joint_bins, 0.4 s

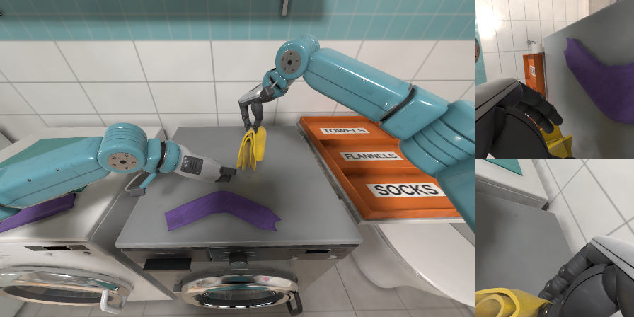R joints 110 20 -76 74 83 -71 13, 645 -38 151, 0 0 -100, 75 67 0, 3, tips 11 30 125, 21 46 124, 4 51 127. L joints 86 48 -69 123 76 -47 -51, 521 55 85, 68 -24 -69, 33 94 0, 43, tips 15 -18 124, 21 -76 125, 4 -76 126. Torso joints 184. Base. Head 0 40. Camera 208 0 396, 76 0 -65, 0 -100 0

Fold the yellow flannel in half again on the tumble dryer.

128 128 128 128 128 128 128 1 128 128 128 128 128 128 128 128 128 120 99 123 125 61 115 186 115 128 128 128 128 128 128 128 128 128 128 128 128 128 128 128
